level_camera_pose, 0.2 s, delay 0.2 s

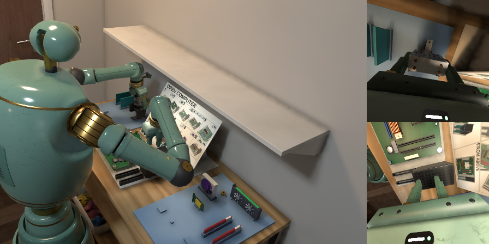R -36 809 1091, -8 99 11, 84 0 54, 33. L -137 859 1526, 17 98 13, 60 1 -80, 80. Base. Camera 964, 6 53 85, 99 -11 0
R491702523492599511584500554033 L466715631517598513560501420080 B500500500

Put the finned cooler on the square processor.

L465709631517598513559500420069
